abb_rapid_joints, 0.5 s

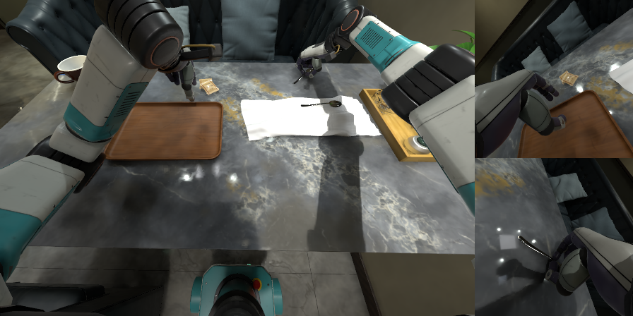R joints 88 24 -65 28 89 -56 -51, 800 -264 0, 10 -10 -99, 73 69 0, 0, tips 18 38 104, 20 54 103, 7 33 74, -8 29 67, -17 31 59. L joints 59 30 -38 129 22 -115 56, 540 130 115, 14 2 -99, -98 -17 -14, 40, tips 15 -20 122, 24 -75 123, 6 -75 123, -9 -31 78, -18 -33 71. Torso joints 224. Camera 165 1 373, 53 1 -85, 2 -100 0
T_ROB_R: MoveAbsJ [87.8,23.9,-65.0,28.1,89.5,-56.3,-51.3], vmax, fine, tool0;
T_ROB_R: g_MoveTo 0.0;
T_ROB_R: Set_thumb [17.6,38.3,103.8];
T_ROB_R: Set_index [19.8,53.9,102.6];
T_ROB_R: Set_middle [6.8,32.8,73.6];
T_ROB_R: Set_ring [-7.8,28.5,67.2];
T_ROB_R: Set_little [-17.1,30.9,59.3];
T_ROB_L: MoveAbsJ [58.9,30.1,-38.1,129.2,22.3,-115.3,56.0], vmax, fine, tool0;
T_ROB_L: g_MoveTo 40.2;
T_ROB_L: Set_thumb [15.4,-19.9,121.7];
T_ROB_L: Set_index [23.9,-75.2,123.1];
T_ROB_L: Set_middle [6.0,-75.0,123.1];
T_ROB_L: Set_ring [-8.8,-31.2,78.5];
T_ROB_L: Set_little [-18.3,-32.5,70.6];
Set_torso [224.1];

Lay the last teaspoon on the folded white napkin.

T_ROB_R: MoveAbsJ [87.8,23.8,-64.8,27.5,89.6,-56.4,-51.8], vmax, fine, tool0;
T_ROB_R: Set_thumb [18.3,40.6,101.6];
T_ROB_R: Set_index [20.5,50.2,100.4];
T_ROB_R: Set_middle [6.7,32.7,73.3];
T_ROB_R: Set_ring [-7.8,29.5,65.1];
T_ROB_R: Set_little [-16.6,31.2,60.0];
T_ROB_L: MoveAbsJ [59.0,30.2,-38.0,129.2,22.4,-115.2,55.9], vmax, fine, tool0;
T_ROB_L: g_MoveTo 41.1;
T_ROB_L: Set_thumb [15.3,-19.4,122.1];
T_ROB_L: Set_index [23.8,-75.4,123.2];
T_ROB_L: Set_middle [6.4,-75.2,123.1];
T_ROB_L: Set_ring [-8.9,-31.0,78.4];
T_ROB_L: Set_little [-17.5,-32.9,71.2];
